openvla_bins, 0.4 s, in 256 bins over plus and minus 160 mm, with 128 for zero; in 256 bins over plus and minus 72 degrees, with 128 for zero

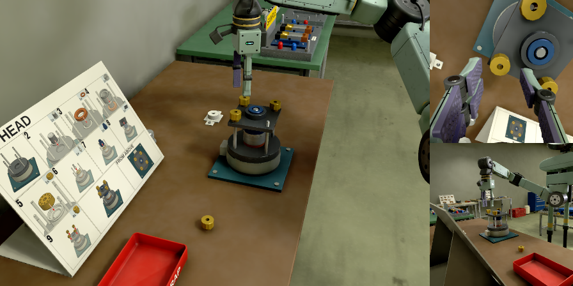R 73 -147 1010, 1 84 55, 15 54 -83, 44. Base. Camera 643, -1 -84 -55

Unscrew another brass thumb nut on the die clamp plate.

129 134 132 128 128 128 77 128 128 128
